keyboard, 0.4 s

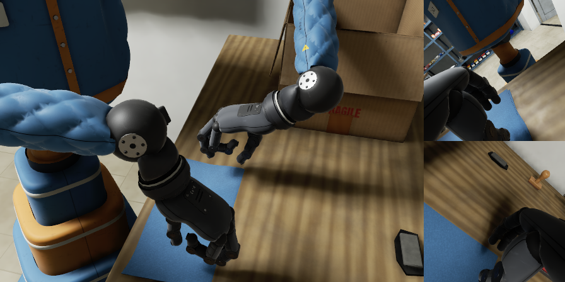R -21 499 378, -20 98 5, 95 20 -24, 41, tips 17 18 123, 26 75 124, 6 76 124, -13 41 66. L 30 502 592, -20 98 5, 95 21 -23, 40, tips 17 -18 124, 26 -75 125, 6 -75 125, -13 -41 67. Camera 560, 0 63 78, 100 0 0

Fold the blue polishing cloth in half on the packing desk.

R> a20 r53 s9 k1 e3 l4 L> a3 r52 w5 k4 q1 l3 x1
